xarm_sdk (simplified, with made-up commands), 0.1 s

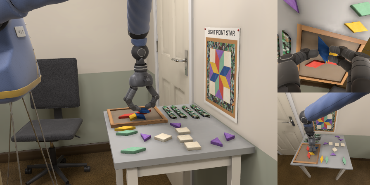R 632 41 57, 0 0 -100, -96 -27 0, 27, tips 0 -26 159, 15 24 160, -15 23 160. Base. Camera 536 -1298 446, 6 97 -22, 100 -7 -4
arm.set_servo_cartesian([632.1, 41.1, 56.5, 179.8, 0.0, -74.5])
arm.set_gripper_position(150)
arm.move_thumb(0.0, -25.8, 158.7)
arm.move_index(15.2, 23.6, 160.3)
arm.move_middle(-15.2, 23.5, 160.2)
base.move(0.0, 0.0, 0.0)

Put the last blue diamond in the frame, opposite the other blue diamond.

arm.set_servo_cartesian([601.3, 102.3, 56.5, 180.1, 0.3, -80.0])
arm.set_gripper_position(67)
arm.move_thumb(0.0, -21.4, 156.9)
arm.move_index(15.2, 19.9, 159.0)
arm.move_middle(-15.2, 19.5, 158.8)
